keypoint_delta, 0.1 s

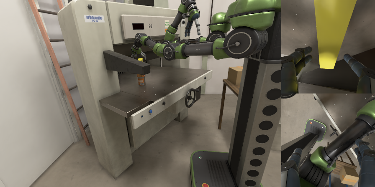R 378 -6 1069, -1 100 -1, -23 0 97, 126, tips 0 -75 146, 12 74 147, -12 74 147. L -29 172 1290, 15 84 52, -97 2 25, 77, tips 0 47 146, 12 -47 147, -12 -47 147. Camera 1314, -4 36 93, 99 11 0

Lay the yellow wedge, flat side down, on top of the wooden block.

R500500500500500500500500500 L500500500492500502507500498t500504500i500496500m500496500
